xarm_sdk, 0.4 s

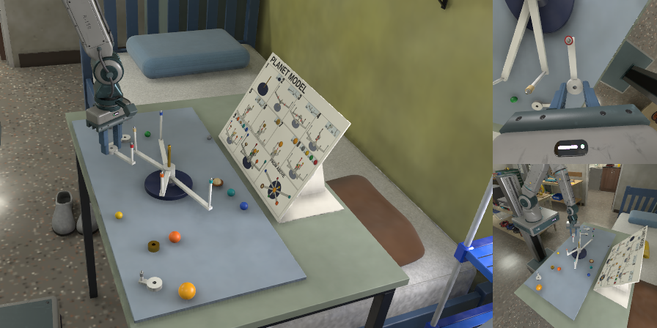R 435 98 80, -1 0 -100, -82 -57 1, 31. Base. Camera 326 -1138 865, 31 77 -56, 95 -31 9
arm.set_servo_cartesian([435.1, 98.1, 80.2, 179.7, 0.0, -55.6])
arm.set_gripper_position(238)
base.move(0.0, 0.0, 0.0)

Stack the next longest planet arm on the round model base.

arm.set_servo_cartesian([500.7, 44.1, 143.9, 180.0, 0.2, -10.0])
arm.set_gripper_position(1)
